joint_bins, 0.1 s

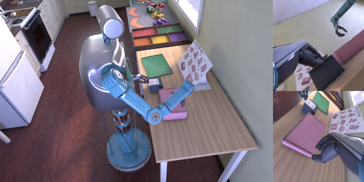R joints 38 21 -34 86 52 -88 -42, 462 -145 175, -6 -23 -97, 25 94 -24, 27, tips 15 26 125, 21 67 125, 4 67 125. L joints -30 15 0 76 -17 62 24, 265 233 80, 80 -39 -47, -42 20 -88, 0, tips 15 -43 124, 21 -55 126, 4 -55 125. Torso joints 459. Base. Camera 133 -968 1166, 2 72 -70, 99 -11 -9

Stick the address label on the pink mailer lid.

128 128 128 128 128 128 128 71 128 128 128 128 128 128 128 128 128 124 128 129 131 129 130 127 0 128 128 128 128 128 128 128 128 128 128 128 128 128
